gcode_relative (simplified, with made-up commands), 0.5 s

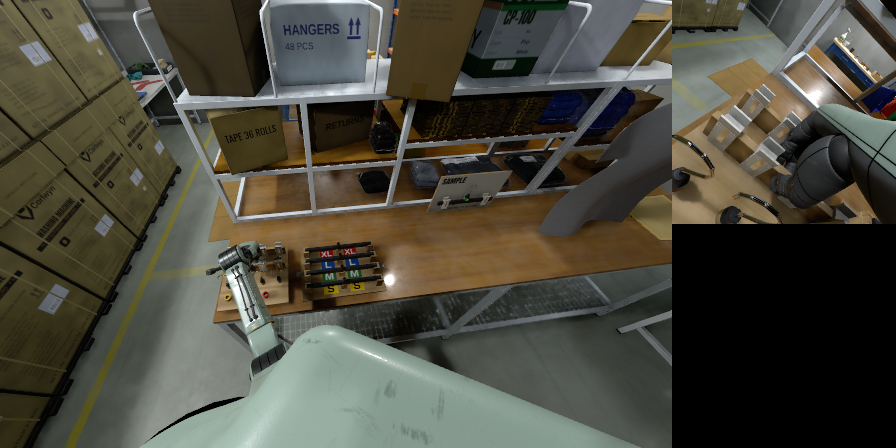R 566 -419 75, -4 -3 -100, 55 -84 0, 5, tips 20 43 149, 30 68 150, 9 66 150, -13 52 68. Base. Head -69 49. Camera 59 -74 910, 24 -61 -75, -93 -36 0

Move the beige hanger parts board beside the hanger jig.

G91 G1 X2.4 Y3.0 Z-13.2 A0.1 B1.1 C-0.5 S0.0
